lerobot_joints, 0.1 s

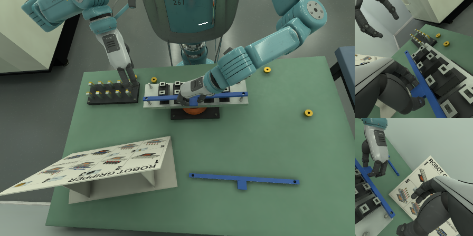R joints 94 51 -62 124 68 -90 53, 491 -180 243, 0 0 -100, 97 26 0, 63, tips 15 8 125, 21 86 126, 4 86 126. L joints 83 19 -66 79 92 -73 -35, 533 2 135, -1 -1 -100, -1 100 -1, 24, tips 14 -28 124, 21 -67 125, 4 -67 125. Torso joints 248. Base. Camera 808 22 678, -36 -13 -92, -2 99 -13
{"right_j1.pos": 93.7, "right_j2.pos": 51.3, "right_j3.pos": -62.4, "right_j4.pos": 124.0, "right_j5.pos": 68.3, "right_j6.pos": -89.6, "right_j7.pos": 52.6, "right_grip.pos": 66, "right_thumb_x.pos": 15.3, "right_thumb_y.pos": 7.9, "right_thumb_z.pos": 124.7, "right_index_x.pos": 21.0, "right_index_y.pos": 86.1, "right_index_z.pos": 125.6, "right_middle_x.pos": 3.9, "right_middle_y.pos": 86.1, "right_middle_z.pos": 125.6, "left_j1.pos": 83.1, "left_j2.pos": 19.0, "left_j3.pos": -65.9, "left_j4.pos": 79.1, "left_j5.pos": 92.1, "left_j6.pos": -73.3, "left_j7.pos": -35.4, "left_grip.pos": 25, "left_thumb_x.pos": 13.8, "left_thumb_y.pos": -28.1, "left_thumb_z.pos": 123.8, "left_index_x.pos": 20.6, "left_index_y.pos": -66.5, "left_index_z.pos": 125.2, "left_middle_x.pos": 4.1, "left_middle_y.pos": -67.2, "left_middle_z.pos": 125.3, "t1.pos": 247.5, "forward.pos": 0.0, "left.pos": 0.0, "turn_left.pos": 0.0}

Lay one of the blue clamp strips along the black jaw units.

{"right_j1.pos": 93.7, "right_j2.pos": 51.3, "right_j3.pos": -62.4, "right_j4.pos": 124.0, "right_j5.pos": 68.3, "right_j6.pos": -89.6, "right_j7.pos": 52.7, "right_grip.pos": 66, "right_thumb_x.pos": 15.3, "right_thumb_y.pos": 8.1, "right_thumb_z.pos": 124.7, "right_index_x.pos": 21.0, "right_index_y.pos": 86.6, "right_index_z.pos": 125.6, "right_middle_x.pos": 3.9, "right_middle_y.pos": 86.6, "right_middle_z.pos": 125.7, "left_j1.pos": 82.6, "left_j2.pos": 19.0, "left_j3.pos": -66.0, "left_j4.pos": 78.9, "left_j5.pos": 91.9, "left_j6.pos": -73.0, "left_j7.pos": -35.7, "left_grip.pos": 9, "left_thumb_x.pos": 17.0, "left_thumb_y.pos": -59.0, "left_thumb_z.pos": 111.1, "left_index_x.pos": 20.2, "left_index_y.pos": -46.0, "left_index_z.pos": 117.3, "left_middle_x.pos": 4.5, "left_middle_y.pos": -55.3, "left_middle_z.pos": 121.0, "t1.pos": 247.5, "forward.pos": 0.1, "left.pos": 0.0, "turn_left.pos": 0.0}
